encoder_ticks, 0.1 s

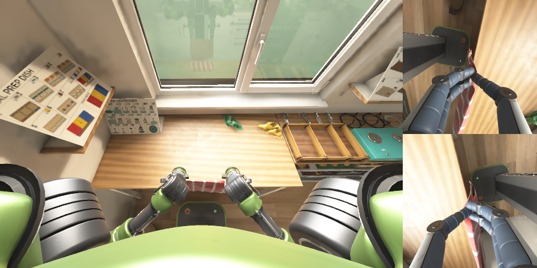R joints -41 -38 144 -28 -78 -134, 252 -140 1024, -1 0 -100, -99 11 1, 0, tips 0 -5 144, 12 2 145, -12 5 146. L joints -51 -32 142 -32 -86 -128, 251 98 1025, -2 -1 -100, 100 10 -2, 0, tips 0 11 145, 12 -1 145, -12 0 146. Torso joints 767. Base. Head 0 58. Camera 99 0 1758, 53 0 -85, 0 -100 0
1586,1614,3688,1724,1155,522,0,0,-5,144,12,2,145,-12,5,146,1470,1679,3661,1689,1072,593,0,0,11,145,12,-1,145,-12,0,146,767,0,0,2048,2047,2708

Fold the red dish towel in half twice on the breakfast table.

1560,1589,3639,1705,1206,583,0,0,22,127,12,-17,134,-12,-18,133,1445,1649,3612,1676,1125,656,0,0,-16,128,12,20,134,-12,23,133,767,0,0,2048,2047,2708
